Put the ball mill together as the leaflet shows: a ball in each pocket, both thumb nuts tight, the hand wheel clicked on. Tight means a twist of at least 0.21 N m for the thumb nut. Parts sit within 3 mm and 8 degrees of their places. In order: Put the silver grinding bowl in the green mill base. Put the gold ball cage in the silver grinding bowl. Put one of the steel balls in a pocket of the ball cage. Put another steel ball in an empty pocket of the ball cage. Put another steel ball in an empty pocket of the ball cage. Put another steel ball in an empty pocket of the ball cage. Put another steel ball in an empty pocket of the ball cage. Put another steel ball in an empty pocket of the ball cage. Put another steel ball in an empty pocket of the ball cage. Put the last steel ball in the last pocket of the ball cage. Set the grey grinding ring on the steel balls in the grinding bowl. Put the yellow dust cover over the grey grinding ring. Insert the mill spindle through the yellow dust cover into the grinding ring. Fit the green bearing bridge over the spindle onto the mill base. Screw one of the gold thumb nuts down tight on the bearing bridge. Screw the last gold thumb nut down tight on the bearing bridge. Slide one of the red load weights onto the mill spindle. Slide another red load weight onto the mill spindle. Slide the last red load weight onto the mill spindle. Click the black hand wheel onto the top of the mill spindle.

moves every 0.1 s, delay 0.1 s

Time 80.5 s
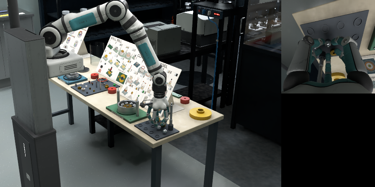C523 R527732703500600500548500588040t500472647i526492647m516523647r484522647l474491646e474582708

R499515500t500508500i493502500m496494500r504494500l506502500
R499517501t500510500i490503500m494491500r506491500l509503500
R499513501t500506500i495502500m497495500r503495500
R499506500t500505500i494502500m496495500r504495500
Rt500502499i498501499m498498499r502498499l501501499
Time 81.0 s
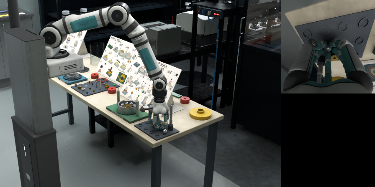C523 R528739703500600500548500588023t500481647i518494647m512516647r488516647l482494647e476588708

Rt500506496i491503495m494493495r506492495l507502496
Rt500511494i485505491m491487491r510486490l514504492
R499498500t500510495i488504493m492489493r509488492l512504494
R499489500l511504494
R499477501500501500500
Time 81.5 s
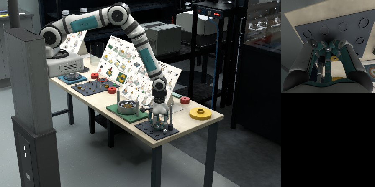C523 R527738703500600500548500588019t500483646i517495646m511514646r489515647l483494646e476588708

R498463502500502500500
R496453503500503500500i488504493m492489493r509488492
R493449506500504500500t500511495i486504492m491488492r510487491l513504493
R489450511500504500500t500512493i484505490m490486490r511485489l514505491
R483454518500505500500t500513493i483505490r511484489l515505491
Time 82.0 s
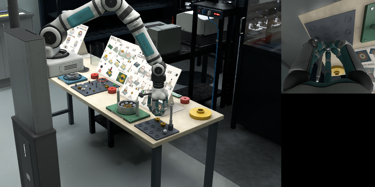C523 R526716705501600500552500585019t500483647i516495646m510514646r489515647l483494646e468572710

R478459523500506500500
R473468529500506501500t500512493
R469477534500506501500
R466486537500506500500
R465493538500506500500
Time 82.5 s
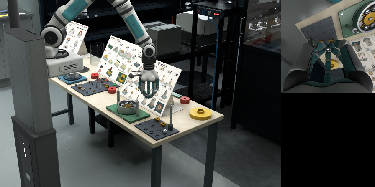C523 R512698721501600499561500579019t500483646i516495646m510514646r489514647l483495645e454553718

R465500538501507501500
R466507538501507501500
R467515536501506500500
R469523533501505500500
R475533526500505500500
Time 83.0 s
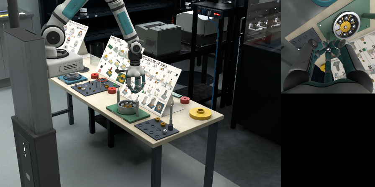C523 R494703742501600500571500571019t500483646i516495646m510514646r489514647l483495645e448549730

R481540519500505500500
R488543512501504500500
R494540506501503500500
R497530501
R499518499
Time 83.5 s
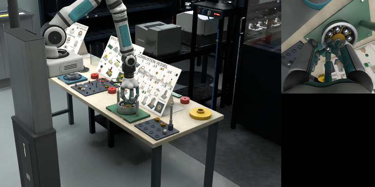C523 R487724750500600499576500565019t500483646i516495646m510514646r489514647l483495645e459563741

R499508499
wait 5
R500499499
Ri484505491m489486490r512484488l514504492
hold
hold
R499500499t500506497i492503496m495493496r506492495l507502497
